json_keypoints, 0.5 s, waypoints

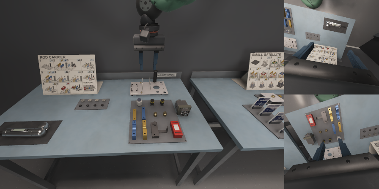R 587 -24 342, 0 -1 -100, -2 100 -1, 44. L 545 608 607, 0 0 -100, 0 100 0, 110. Base. Head 0 38. Camera 146 3 538, 79 0 -62, 0 -100 0
{"right": {"points": [586.8, -23.0, 461.6, 587.6, -55.6, 341.8, 586.5, 8.3, 341.4]}, "left": {"points": [545.4, 608.6, 726.9, 545.0, 673.4, 606.8, 545.1, 543.4, 607.0]}, "base": [0.0, 0.0, 0.000], "head": [-0.003, 0.658]}

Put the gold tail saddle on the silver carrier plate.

{"right": {"points": [513.8, -8.9, 288.0, 515.0, -41.1, 168.0, 512.7, 22.7, 167.9]}, "left": {"points": [544.4, 609.3, 726.9, 544.2, 674.2, 606.9, 544.3, 544.2, 607.0]}, "base": [0.2, 0.0, 0.000]}
